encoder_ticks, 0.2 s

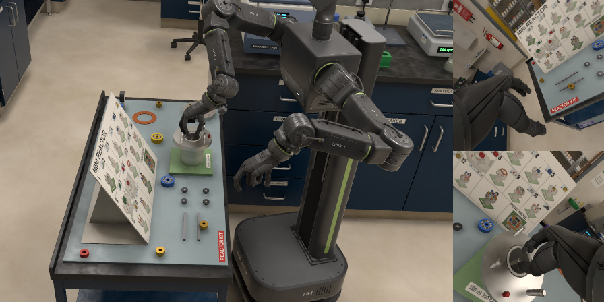R joints 114 0 -124 103 71 -69 122, 491 44 142, 0 -1 -100, 97 -24 0, 21, tips 12 24 105, 19 52 106, 6 64 108, -8 34 56, -18 33 50. L joints 130 99 -114 107 85 -70 5, 440 488 256, 0 0 -100, -100 6 0, 64, tips 13 0 105, 20 -75 105, 5 -78 105, -9 -34 55, -18 -33 51. Torso joints 713. Base. Camera 902 1522 1146, -28 -77 -57, -95 29 8
3340,2052,639,3217,2853,1261,3435,21,12,24,105,19,52,106,6,64,108,-8,34,56,-18,33,50,3524,3171,756,3261,3021,1251,2109,64,13,0,105,20,-75,105,5,-78,105,-9,-34,55,-18,-33,51,713,0,0,2048

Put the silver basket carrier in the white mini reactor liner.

3411,2128,661,3294,2883,1259,3389,21,12,26,105,20,52,106,5,63,108,-8,34,56,-18,33,50,3480,3109,703,3290,3049,1354,2096,57,13,-5,105,20,-73,105,5,-75,105,-9,-34,56,-18,-33,51,715,0,0,2048
